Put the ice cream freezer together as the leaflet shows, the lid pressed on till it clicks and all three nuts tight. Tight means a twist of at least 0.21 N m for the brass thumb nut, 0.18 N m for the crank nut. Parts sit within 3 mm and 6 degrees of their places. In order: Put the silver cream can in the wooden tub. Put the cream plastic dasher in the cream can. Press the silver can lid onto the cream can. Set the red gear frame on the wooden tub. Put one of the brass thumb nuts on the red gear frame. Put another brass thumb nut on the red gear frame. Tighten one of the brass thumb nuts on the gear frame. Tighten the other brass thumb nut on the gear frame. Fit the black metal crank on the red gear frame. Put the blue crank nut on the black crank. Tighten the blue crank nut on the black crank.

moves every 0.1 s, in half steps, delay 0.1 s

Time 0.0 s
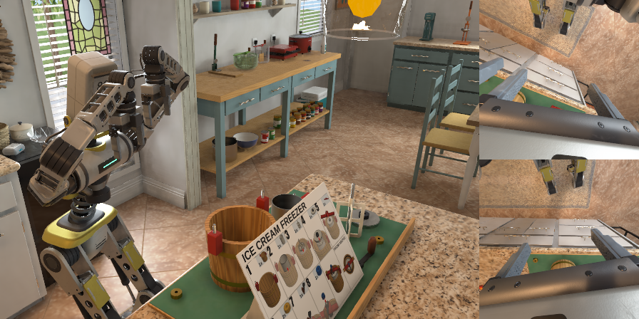C524 R413628548500600500537500593110e386607490 L429617592500600500537500593110e437597654

hold
R500496500 L500496500
R500484500e500484500 L500484500e500484500
R500468500e500466500 L500468500e500466500
R500454500e500456500 L500454500e499456499
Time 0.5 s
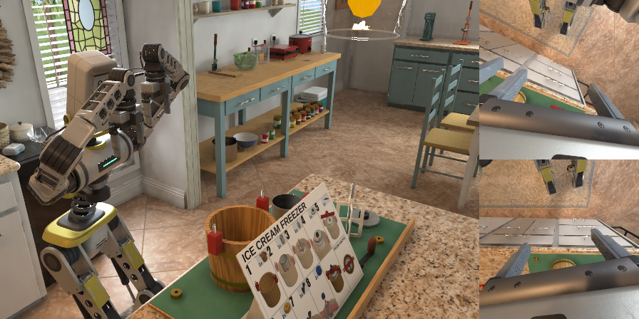C524 R413627548500600500537500593110e386606491 L429616592500600500537500593110e437596654

R500448500e500454503 L500448500e497456497
R500452500e500456503 L500452500e497456497
R500460500e500460500 L500458500e500460500
R500460500e500460500 L500460500e500460500
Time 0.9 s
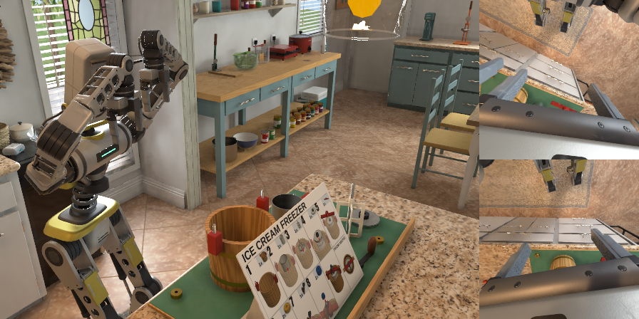C524 R413615548500600500537500593110e386596491 L429604592500600500537500593110e436586654

R500460500e500460500 L500462500e500460500
R500462500e500460500 L500462500e501460501
R500464500e501460499 L500462500e501460501
R500470500e502464496 L500470500e504462504
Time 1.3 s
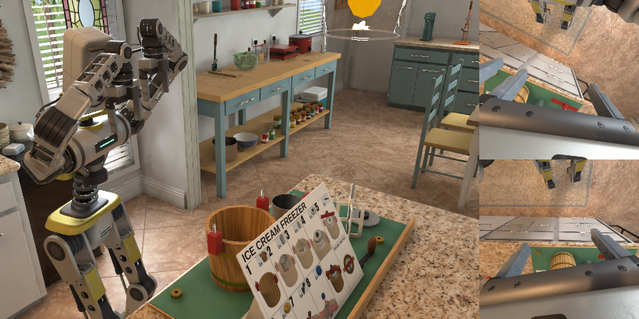C524 R413606548500600500537500593110e386587491 L429595592500600500537500593110e436577654

R500484500 L500484500
hold
hold
hold
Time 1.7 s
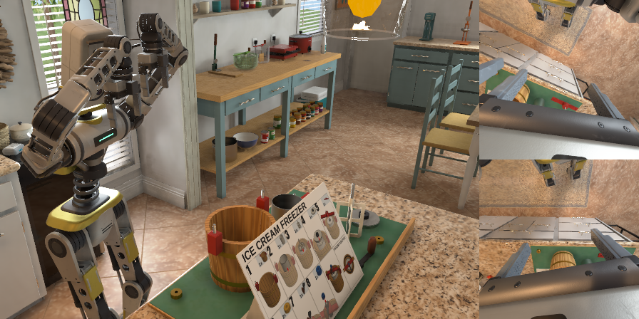C524 R413604548500600500537500593110e387583490 L429593592500600500537500593110e437572654

hold
hold
B504500506
B513500519
R503500500 B524501536
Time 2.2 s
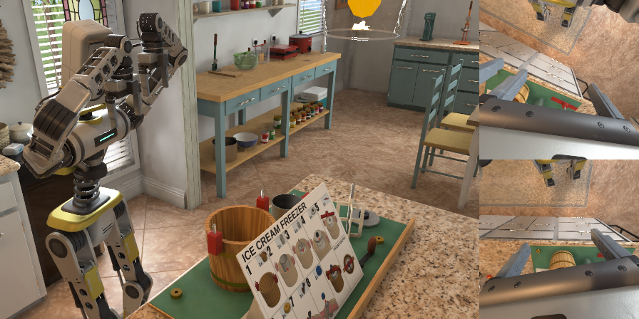C524 R414603549500600500536500593110e388583491 L429592592500600500536500593110e437572655

B534502551
R507500502 B541502561
L503500503 B545502566
B544502566
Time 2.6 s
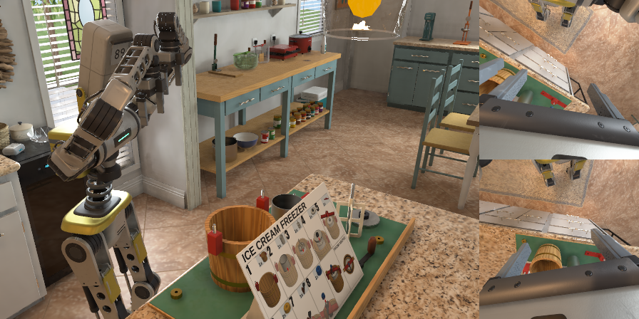C524 R436603554500600500521500598110e414583492 L444592599500600500520500598110e440572661

B541503561
B534502551
B525501538
B514500522
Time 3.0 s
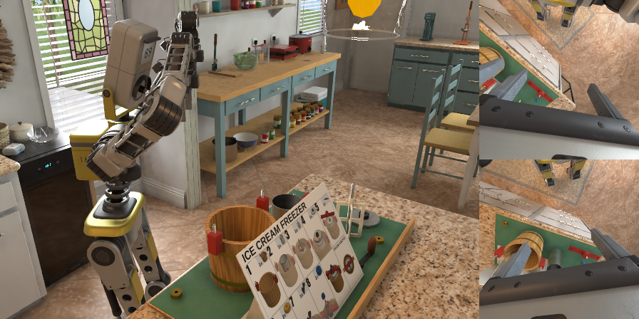C524 R458603563500600500503500600110e449583499 L458593609500600500503500600110e443572670

B504500506
R495500497 B500500497
L497500497
hold
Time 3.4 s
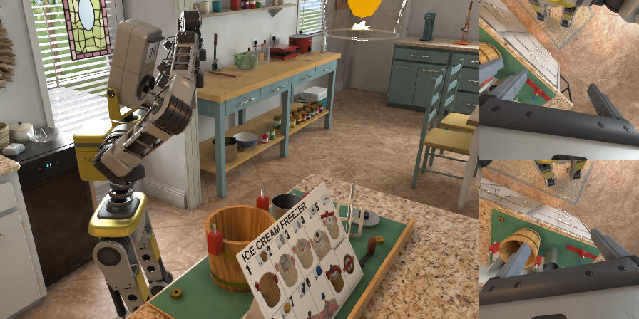C524 R459603564500600500502500600110e456583501 L459592610500600500501500600110e444572671

B501500499
B502500497
B503500496
B503500495
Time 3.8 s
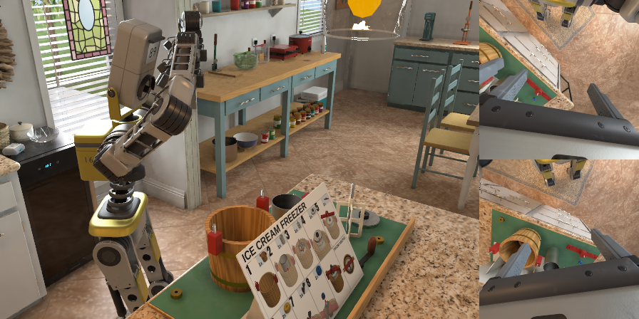C524 R460603563500600500502500600110e456583500 L460592609500600500502500600110e445572671

B504500493
B505500491
B505500490
B505500489
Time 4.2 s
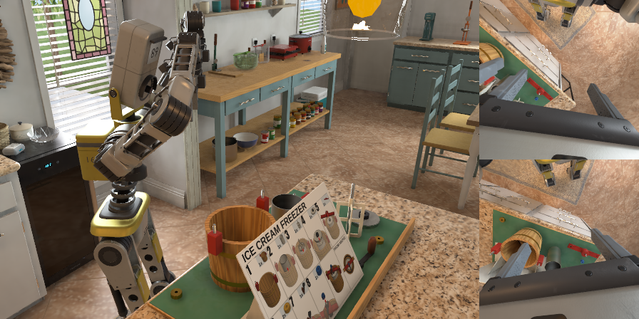C524 R461603562500600500504500600110e456583499 L462592608500600500504500600110e448572670

B506500488
B507500487
B508500486
B508500485
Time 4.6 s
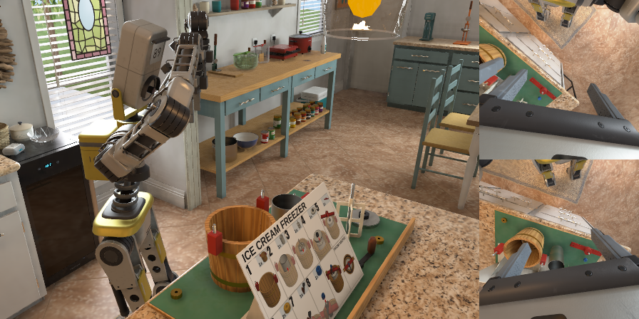C524 R463603559500600500508500600110e455583496 L466592605500600500508500600110e454572668

B508500484
B508500483
B508500483
B509500483
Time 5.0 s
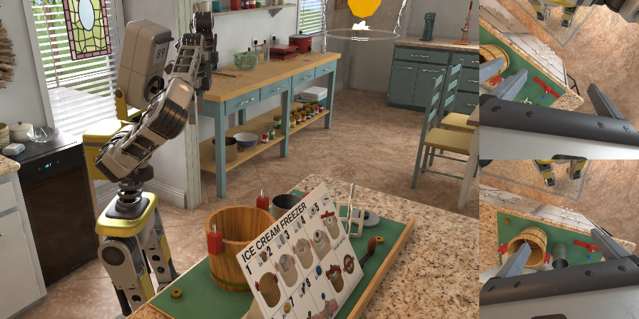C524 R465603556500600500513500599110e454583493 L470592601500600500513500599110e461572664

B509500483
B509500482
B509500482
B509500483
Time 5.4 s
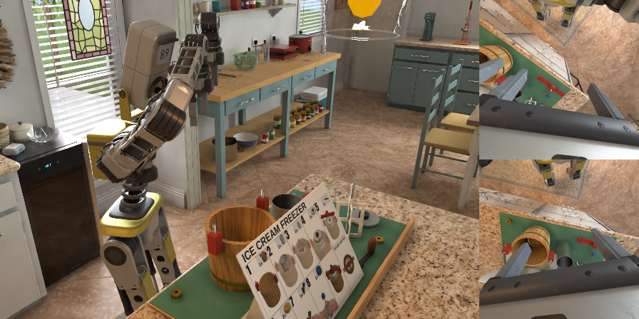C524 R468603552500600500518500598110e453583490 L475592597500600500518500598110e469572661

B509499483
B508499483
B508500484
B508500485
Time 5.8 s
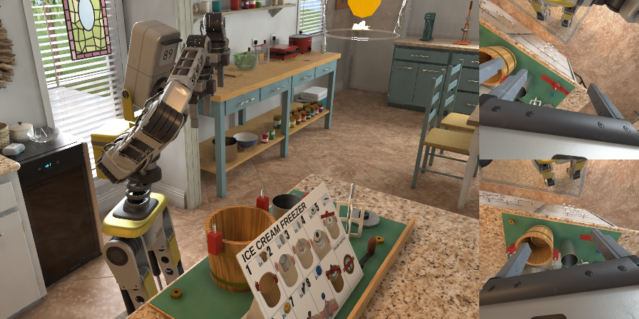C524 R469603548500600500523500597110e452583487 L479593593500600500523500597110e477572656

B507500486
B507500487
B506500487
B506500488
